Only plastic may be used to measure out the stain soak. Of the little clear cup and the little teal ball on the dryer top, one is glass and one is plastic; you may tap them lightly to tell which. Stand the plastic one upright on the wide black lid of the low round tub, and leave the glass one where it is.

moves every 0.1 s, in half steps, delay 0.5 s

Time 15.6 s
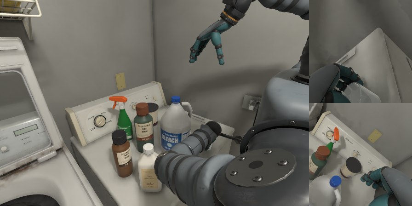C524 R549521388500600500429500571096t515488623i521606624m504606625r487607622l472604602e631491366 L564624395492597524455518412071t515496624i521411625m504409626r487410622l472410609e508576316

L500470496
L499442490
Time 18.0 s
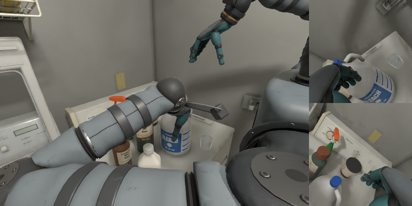C524 R549521388500600500429500571096t515488623i521606624m504606625r487607622l472604602e631492366 L518568350493597524455518412088t515505624i521402625m504402626r487401621l473403606e460542276

hold
L499502497
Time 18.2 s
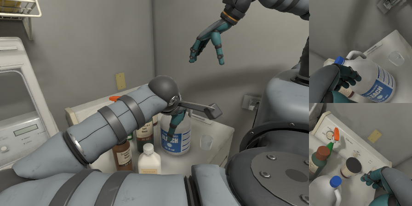C524 R549521388500600500429500571096t515488623i521606624m504606625r487607622l472604602e631492366 L516568349493597524455518412088t515505624i521402625m504402626r487401621l473403606e460541273

hold
hold
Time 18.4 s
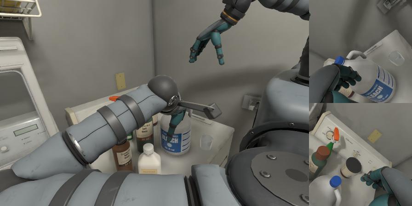C524 R549521388500600500429500571096t515488623i521606624m504606625r487607622l472604602e631492366 L516568350493597524455518412088t515505624i521402625m504402626r487401621l473403606e460541273

hold
hold
R501502498500502500500
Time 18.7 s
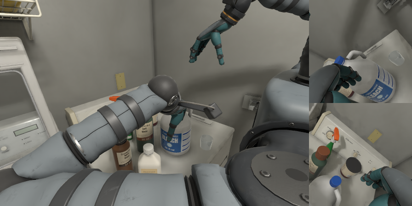C524 R549521388500600500429500571096t515488623i521606624m504606625r487607622l472604602e631492366 L516568350493597524455518412088t515505624i521402625m504402626r487401621l473403606e460541273

R502506504499504502500
R503510511499508502500
R502512515500512504500e500496496
R503518518500514504500e502496492
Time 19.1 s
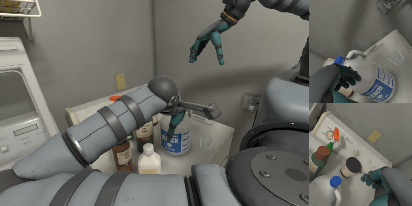C524 R549521388500600500429500571096t515488623i521606624m504606625r487607622l472604602e631492366 L516568350493597524456518412088t515505624i521402625m504402626r487401621l473403606e460541273

R507522523497516505500e503500495 L500500496
R509526527496518507500e505502496
